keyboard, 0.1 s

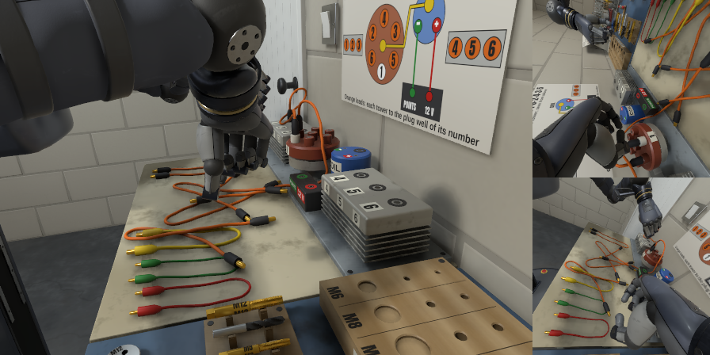R -70 177 407, -17 98 2, 13 0 99, 11, tips 17 28 106, 17 66 108, 6 43 74, -10 40 66, -21 39 59. L -16 145 744, 63 75 21, -31 -1 95, 0, tips 18 -38 103, 19 -56 104, 6 -43 72, -10 -40 65, -21 -39 58. Base. Camera 321, -2 37 93, 100 6 0

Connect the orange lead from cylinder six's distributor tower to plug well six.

L> a6 f8 s4 k1 e5 j3 thumb -1 8 3 index -2 -9 3 middle 0 0 3 ring 0 0 2 little 0 0 2
